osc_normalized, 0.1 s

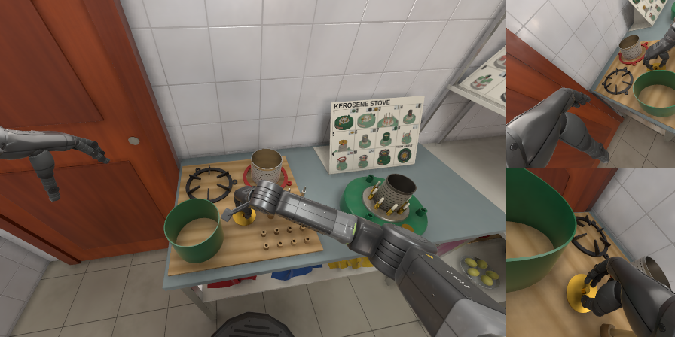R 440 72 46, 0 0 -100, 83 56 0, 22, tips 15 28 124, 24 65 126, 6 65 125, -10 40 67, -21 39 59. L 333 417 313, 1 0 -100, -97 26 -1, 96, tips 15 12 123, 21 -106 124, 4 -106 125, -13 -107 122, -28 -104 102. Base. Head 5 45. Camera 72 10 632, 70 6 -71, 9 -100 0

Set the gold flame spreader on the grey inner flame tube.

[-0.002, 0.005, -0.003, 0.000, 0.000, 0.000, 0.53, 0.000, 0.000, 0.000, 0.000, 0.000, 0.000, 0.000, 0.000, 0.000, 0.000, 0.000, 0.000, 0.000, 0.000, 0.000, 0.000, 0.000, 0.000, 0.000, 0.000, 0.000, -1.00, 0.000, 0.000, 0.000, 0.000, 0.000, 0.000, 0.000, 0.000, 0.000, 0.000, 0.000, 0.000, 0.000, 0.000, 0.000, 0.000, 0.000, 0.000, 0.000, 0.000]
